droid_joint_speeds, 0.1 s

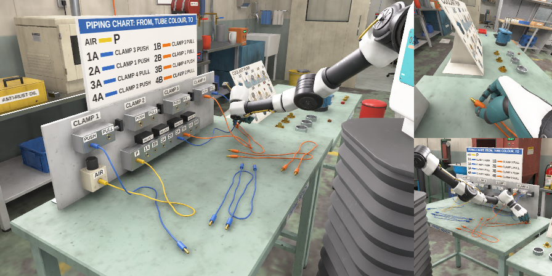R joints 26 41 36 -10 -66 134, 345 -764 27, 30 -36 -88, -77 -64 0, 5, tips 16 32 125, 16 60 126, 7 43 71, -10 41 62, -22 39 56. Torso joints 389. Base. Camera 486 638 528, 0 -92 -38, -100 0 1

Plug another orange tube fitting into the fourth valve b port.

[0.01, -0.01, -0.02, -0.01, 0.01, 0.01, 0.96, 0.000, 0.000, 0.000, 0.000, 0.000, 0.000, 0.000, 0.000, 0.000, 0.000, 0.000, 0.000, 0.000, 0.000, 0.000, 0.000, 0.000, 0.000, 0.00]
